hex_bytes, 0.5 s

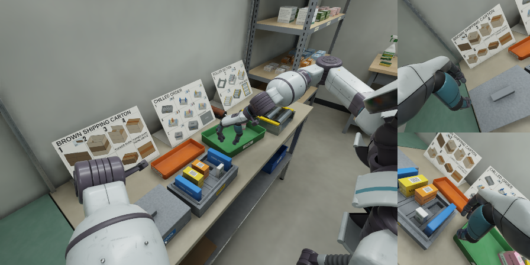R 154 648 821, -2 100 2, -91 -2 41, 42, tips 21 27 153, 30 89 155, 6 89 154. L -267 545 373, 0 100 0, 77 0 -64, 48, tips 21 -24 153, 29 -92 155, 6 -92 155. Base. Camera 1671, 1 59 81, 100 -1 0

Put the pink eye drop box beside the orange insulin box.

23783080B81F80F5939437FC7C37FF8008318017FF83C801800800800800800800988800800800800800800800800800800800800
